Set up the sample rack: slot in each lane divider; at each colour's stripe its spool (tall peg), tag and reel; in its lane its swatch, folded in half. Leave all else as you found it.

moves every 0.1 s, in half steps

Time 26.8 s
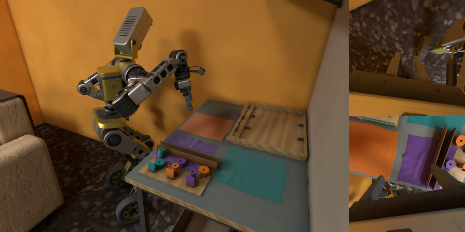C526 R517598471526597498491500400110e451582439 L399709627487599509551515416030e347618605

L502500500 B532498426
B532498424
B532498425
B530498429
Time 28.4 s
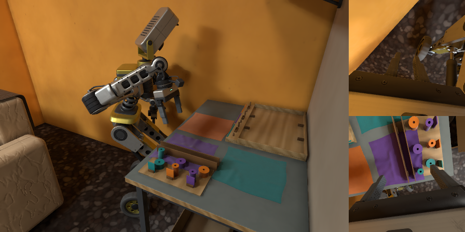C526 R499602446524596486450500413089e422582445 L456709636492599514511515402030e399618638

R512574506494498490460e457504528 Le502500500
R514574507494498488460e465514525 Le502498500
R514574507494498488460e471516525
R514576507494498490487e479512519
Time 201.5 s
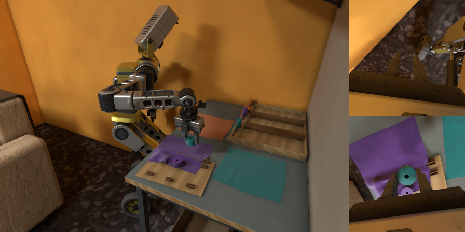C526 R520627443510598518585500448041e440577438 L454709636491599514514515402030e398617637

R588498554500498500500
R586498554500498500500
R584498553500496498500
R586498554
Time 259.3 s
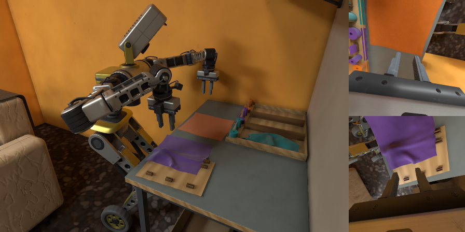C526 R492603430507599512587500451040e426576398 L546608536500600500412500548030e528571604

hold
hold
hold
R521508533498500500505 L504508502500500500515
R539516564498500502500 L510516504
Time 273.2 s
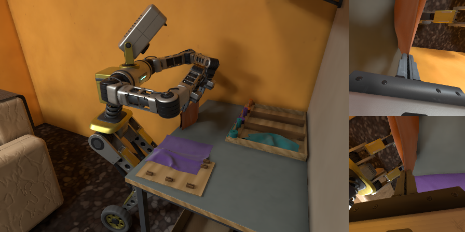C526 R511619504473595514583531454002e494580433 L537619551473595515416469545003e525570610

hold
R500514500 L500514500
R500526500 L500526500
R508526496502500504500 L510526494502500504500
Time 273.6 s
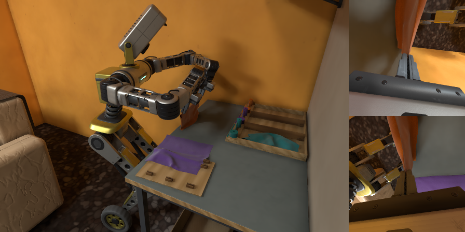C526 R511623504472595514583531454002e494582433 L537622551472595515416468545003e526571610

R518518491504500506500 L520518489504500508500
R523514487506500508500 L523516487506500508500
R523514485506500508500 L523516487506500508500
R529520483506500508500 L527520485506500508500e514498459
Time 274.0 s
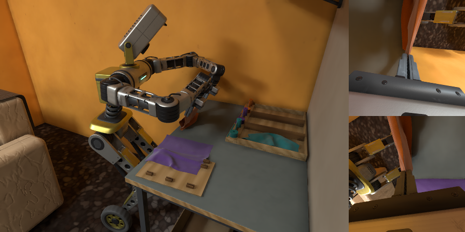C526 R516626501467592518581538456002e494585433 L542626548466592519419461543003e528573604

R535526481506500510500 L535524481506500508500e514492451
R537528479506500510500 L539524482506500508500e512500448
R537528479504500510500 L539526482504500510500e512512444
R539530480504500508500 L539528478504500508500
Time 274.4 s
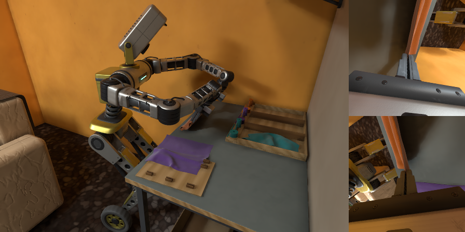C526 R524632497459589522578546457002e494589435 L550631544459589522422453542003e531574593

R539530478504500506500 L539530476504500506500
R539532478504500504500 L541534476504502504500
R541530480502500504500 L541534476504502504500
R537530479 L535532477
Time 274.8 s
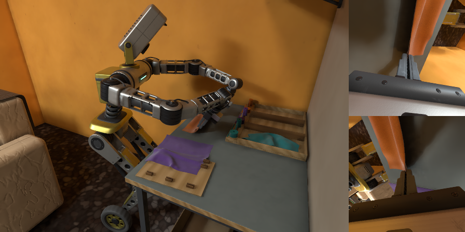C526 R533638493456587524576550458002e496591439 L559638539455586525424449541003e532579578

R533530479500500502500 L533530479
R533530479 L533530481
R531528481 L531528483
R518516489 L518518491
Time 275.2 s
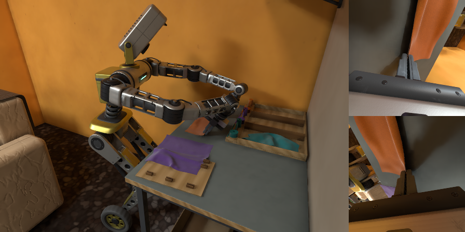C526 R539645488455586524576551459002e498593445 L565644535455586525424449541003e530585562

R506504496500500498500
L502500500
hold
hold
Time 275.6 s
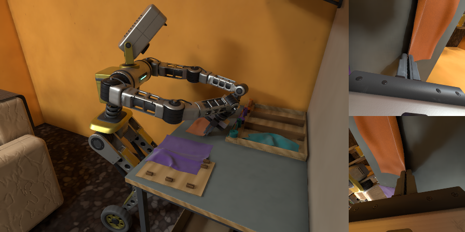C526 R540645488456587524576550459002e499593445 L565645535456586525424449541003e529586560

R502498500500500500520 L502498500500500500519
hold
R502496500 L502496500
R502496500 L502494500
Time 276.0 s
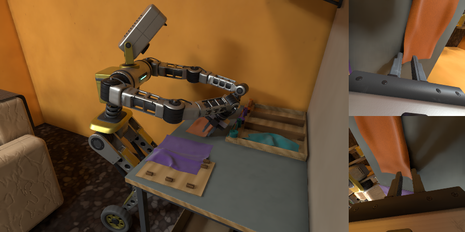C526 R540644488456587524576550459022e499593445 L566644535456586525424449541022e529586559

R504490500498500498500 L504488498498500498500
R506482498496500494500 L506484496496498494500
R506480496496500492500 L506482498494498492500
R504480494494500490500e497480484 L506482498494498490500
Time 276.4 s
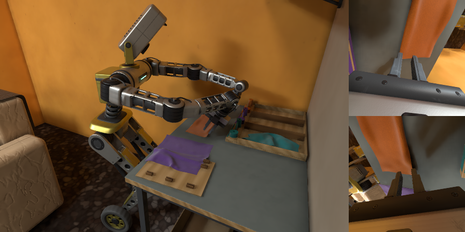C526 R541641488460589521578546457022e499591444 L567641535460589522422454542022e530583563

R498474494493500486500e491474472 L504476500497492484500
R490466494491500482500 L500466502495484478500
R488464490489500480500 L496462504495478474500e507456580
R490466488489500480500 L494466504495476476500e501458568
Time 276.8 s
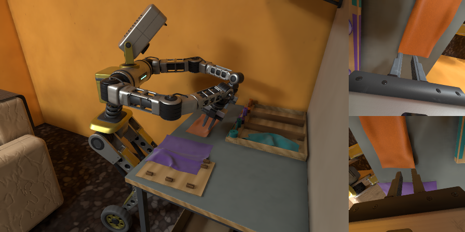C526 R540634486473595514584531455022e496585437 L567634535473595515410470532022e532576578

R481472473491500484500 L492476502497474484500
R472478459494500492500 L490486500498468490500
R468480449496500494500 L488492498500466494500
R466482449498500496500 L490492500502466494500
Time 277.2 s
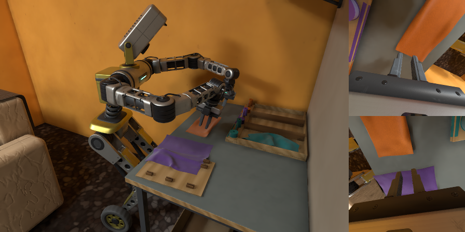C526 R534629477481598510586522453022e490582427 L565631535478597509403477511022e532572586

R464484449498500496500 L490492502502466494500
R464484451496500496500 L490490502500466494500
R466482451496500496500 L488492500500468494500
R466480453496500496500 L488492500502468494500
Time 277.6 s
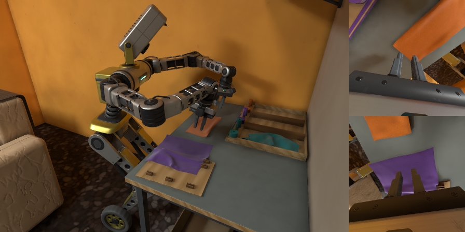C526 R526625466484598508586518453022e481581417 L562629535481598505403482486022e531570591

R466482451498500496500e453484462 L490490502502466494500
R468482451498500496500 L492488502500466492500
R470482451496500494500 L492490504500466492500
R470482451496500494500 L490494502502466494500
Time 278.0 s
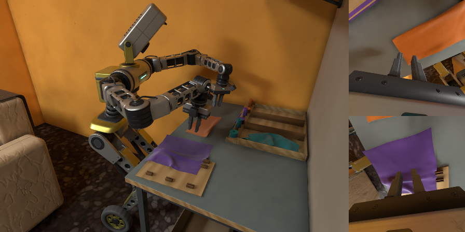C526 R519621455489599506587513452022e471578409 L560627536486599502409488462022e530568596

R470480449496500496500 L490492502502468494500
R468480449496500496500 L492492502500468494500
R466478451496500496500 L492494504500466494500e493486516
R466478451496500496500 L490492504502466494500
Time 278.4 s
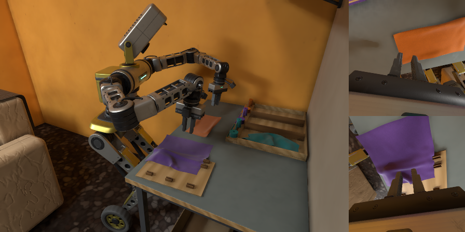C526 R512616445493600504587508452022e459577404 L558625536491600500421492440022e529566599

R468482451498500496500 L490492504502466494500
R468482451498500494500 L490492504500466494500
R468480453496500494500 L490492502500468494500
R468478455496500496500 L490492502502468492500
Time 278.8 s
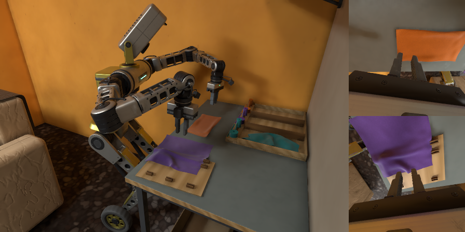C526 R506612434497600502588503452022e448576400 L556623537496600499437496422022e528564602

R468478453496500496500 L492492502502466494500
R470480457496500496500 L492492502500468494500
R481490473 L494494502500480496500
hold
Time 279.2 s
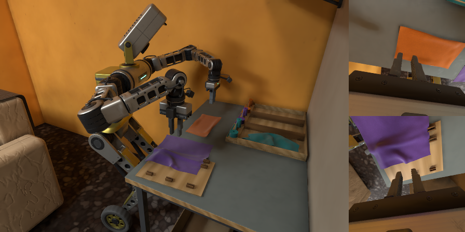C526 R500609427499600500588500452022e438576398 L554622537500600499453499412022e527562604

R500500500500500500500
R500500500
hold
L500504500500500500523e498494498
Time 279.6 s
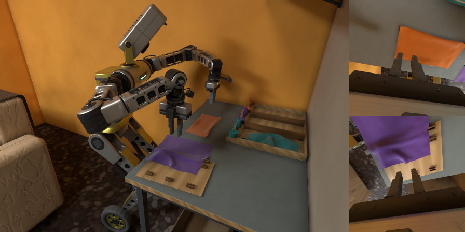C526 R501609427500600500588500452022e438576398 L555622537499600499453499412024e527562604

Re498496500 L498532506
L494562510502502500500
L492578512
L492576510
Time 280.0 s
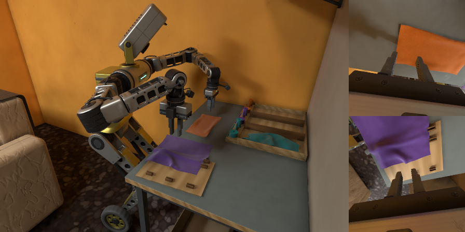C526 R501609427499600500588500452022e438575398 L553635539499600500452500412045e527566605

L496554506
L498536504
L498526502
L498524502
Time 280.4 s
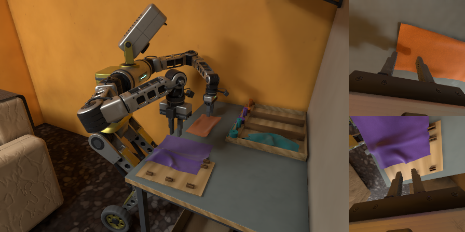C526 R501609427499600500588500452022e438575398 L553643540499600500452500412045e528570605

L500522502
L500518502
L500510500
L500504500
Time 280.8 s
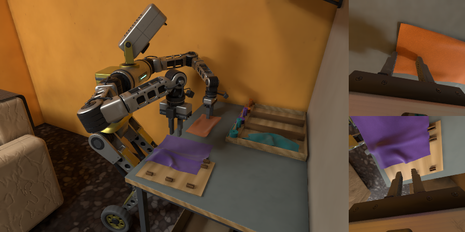C526 R501609427499600500588500452022e438575398 L553646540499600500452500412045e528572605

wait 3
L500502500
L500504500
L500506500
L500506500
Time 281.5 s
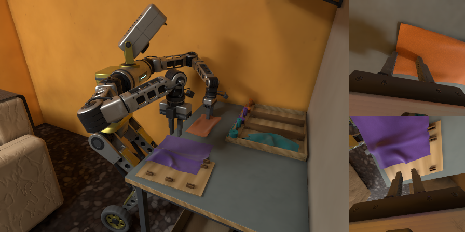C526 R501609427499600500588500452022e438575398 L553647540499600500452500412045e528573605

L500506500
L500506500
L500506500
L500508500
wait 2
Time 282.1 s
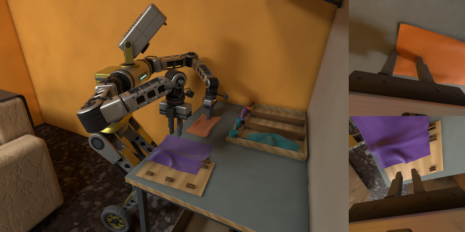C526 R500609427500600500588500452022e438575398 L553648540500600500452500412045e528573605

L500506500500500500490
L500506500500500500490
L498506500500502500490
L498506500500502500490
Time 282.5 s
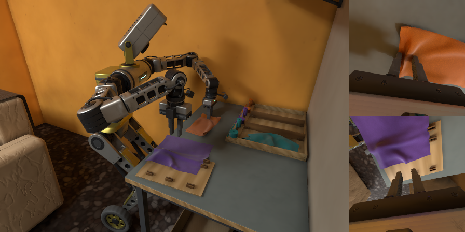C526 R500609427500600500588500452022e438575398 L553648540500600501452501412025e528573605

L498506500498500502490
L498504500498500502490
L498506500500500502490
L498506498500500500492
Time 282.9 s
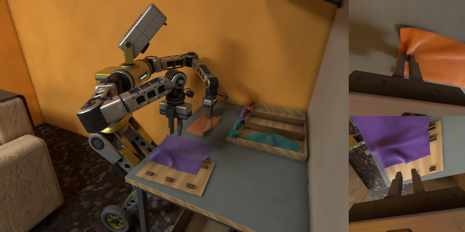C526 R500609427500600500588500452022e438575398 L553647540500600500452500412006e528573605

L498506500500500500495
hold
hold
L500506502
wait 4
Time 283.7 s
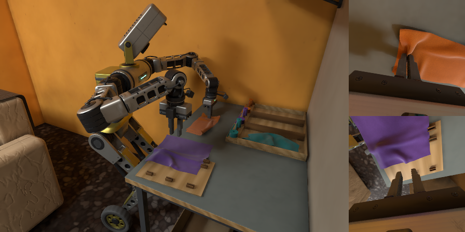C526 R500609427500600500588500452022e438575398 L553647540500600500452500412005e528573605

hold
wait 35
L498506502500500502531
hold
L500504500
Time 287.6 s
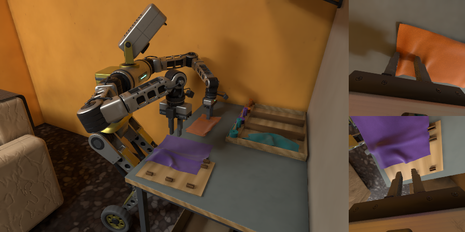C526 R500609427500600500588500452022e438575398 L553648540500600499452499412035e528573605

L500504502502500500500
hold
hold
L500496502498500502500
